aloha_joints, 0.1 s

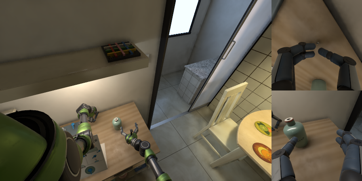R joints -45 9 60 101 -30 -8, 498 243 107, 79 54 -31, 56 -83 0, 105, tips 0 -62 146, 12 61 147, -12 61 147. L joints 47 25 50 33 -55 117, 487 595 26, -7 0 -100, 100 -4 -7, 6, tips 0 12 130, 12 -11 130, -12 -11 130. Torso joints 761. Base. Camera 110 33 970, 66 25 -71, 36 -93 0
[0.819, 0.435, 0.881, 0.574, -0.956, 2.034, 0.05, 0.000, 0.012, 0.130, 0.012, -0.011, 0.130, -0.012, -0.011, 0.130, -0.792, 0.153, 1.038, 1.757, -0.522, -0.146, 0.84, 0.000, -0.062, 0.146, 0.012, 0.061, 0.147, -0.012, 0.061, 0.147, 0.761, 0.000, 0.000, 0.000]

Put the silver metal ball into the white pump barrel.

[0.820, 0.446, 0.831, 0.594, -0.916, 2.010, 0.05, 0.000, 0.012, 0.130, 0.012, -0.011, 0.130, -0.012, -0.011, 0.130, -0.793, 0.154, 1.038, 1.758, -0.521, -0.147, 0.84, 0.000, -0.062, 0.146, 0.012, 0.061, 0.147, -0.012, 0.061, 0.147, 0.761, 0.000, 0.000, 0.000]
